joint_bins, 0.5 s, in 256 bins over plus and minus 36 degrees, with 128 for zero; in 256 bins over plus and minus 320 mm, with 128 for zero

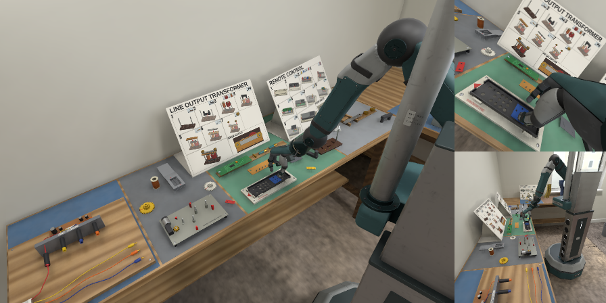R joints -89 42 117 -17 17, 43 539 61, -18 5 -98, 25 97 0, 16, tips 15 25 125, 15 68 126, 7 43 74. Torso joints 646. Base. Camera -645 115 785, 56 55 -61, 66 -75 -6

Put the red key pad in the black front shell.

125 124 124 136 123 44 128 127 128 128 129 128 128 128 128 128 128 128 128
